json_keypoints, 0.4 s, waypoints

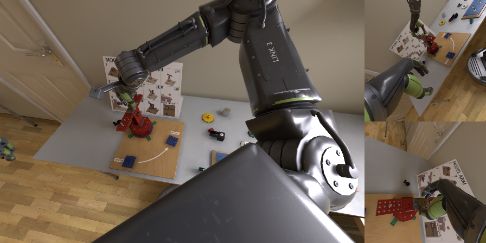R 493 -18 1015, 0 1 -100, 95 32 0, 31, tips 15 23 124, 24 69 125, 7 69 125, -10 40 64, -22 39 59. L 388 328 1083, 0 0 -100, -42 91 0, 40, tips 15 -19 125, 23 -74 125, 6 -75 126, -10 -40 66, -21 -39 60. Base. Head -30 55. Camera 85 -34 1389, 49 -28 -82, -50 -87 0
{"right": {"points": [492.9, -18.9, 1134.7, 468.3, -26.4, 1014.7, 516.7, -10.1, 1014.6], "thumb": [15.3, 23.3, 124.4], "index": [23.9, 69.4, 125.2], "middle": [6.6, 69.5, 125.5], "ring": [-10.1, 40.4, 63.7], "little": [-21.6, 39.2, 58.8]}, "left": {"points": [387.9, 327.9, 1203.0, 375.3, 355.3, 1082.9, 400.7, 300.5, 1083.0], "thumb": [14.8, -19.1, 124.8], "index": [23.4, -74.3, 125.4], "middle": [6.0, -74.6, 125.5], "ring": [-9.8, -40.2, 66.2], "little": [-21.4, -38.9, 59.6]}, "base": [0.0, 0.0, 0.000], "head": [-0.520, 0.962]}

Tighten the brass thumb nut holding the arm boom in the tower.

{"right": {"points": [494.2, -18.0, 1135.2, 478.8, -37.6, 1015.1, 508.9, 2.5, 1015.2], "thumb": [15.1, 23.8, 124.3], "index": [23.9, 69.2, 125.2], "middle": [6.6, 69.4, 125.5], "ring": [-10.1, 40.3, 66.3], "little": [-20.8, 39.0, 59.1]}, "left": {"points": [387.9, 328.8, 1202.7, 375.3, 356.2, 1082.7, 400.7, 301.5, 1082.7], "thumb": [15.1, -18.5, 124.9], "index": [22.7, -75.0, 125.3], "ring": [-9.9, -40.3, 65.5], "little": [-20.8, -38.9, 59.8]}, "base": [-0.1, 0.1, 0.000]}
